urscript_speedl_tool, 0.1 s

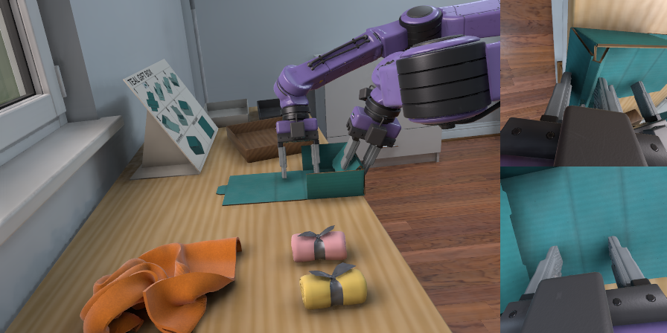R 79 373 916, -2 93 -38, -100 0 5, 65. L 193 343 852, -36 91 20, -93 -38 4, 33. Base. Camera 1172, -4 35 93, 99 11 0

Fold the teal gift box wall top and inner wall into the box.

speedl(in_tool([0.000, 0.000, 0.000, 0.00, 0.00, 0.00]), a=5) # right
rq_move(79) # right
speedl(in_tool([0.000, -0.004, 0.002, 0.26, 0.01, -0.05]), a=5) # left
rq_move(176) # left
set_base([0.000, 0.000, 0.00])
